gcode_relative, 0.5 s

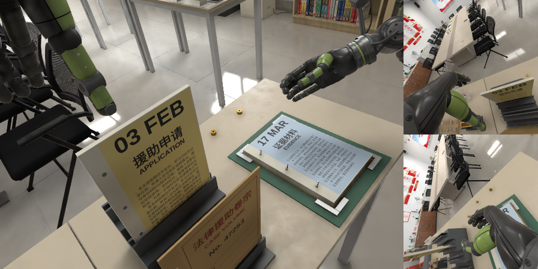R 432 -404 204, 35 93 -9, 76 -35 -55, 41, tips 15 20 124, 21 76 125, 4 78 125, -12 79 121, -27 81 109. L 515 30 450, 0 0 -100, -100 0 0, 96, tips 15 12 123, 21 -106 124, 4 -106 125, -13 -107 122, -28 -104 102. Camera 270 132 567, 49 -57 -66, -83 -53 -16

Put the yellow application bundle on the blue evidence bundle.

T1 G91 G1 X22.4 Y74.4 Z31.8 A-4.1 B-18.4 C4.1 S38.7
T1 M100 (thumb) 0.1 1.2 0.4
T1 M100 (index) 0.0 -2.3 0.1
T1 M100 (middle) -0.5 -0.4 0.3
T1 M100 (ring) 0.0 -4.1 0.1
T1 M100 (little) -0.4 -2.6 0.0
